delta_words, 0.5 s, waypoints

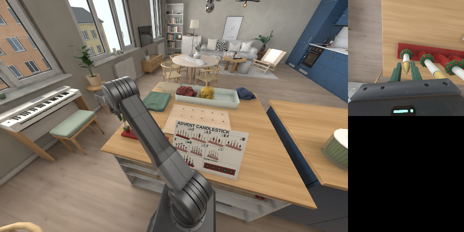R -383 583 653, 0 100 0, 100 0 -5, 24. Base. Head 15 40. Camera 755, 0 65 76, 100 0 0

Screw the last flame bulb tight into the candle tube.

R up 1 ccw 35 close 9 B500500500 E499500
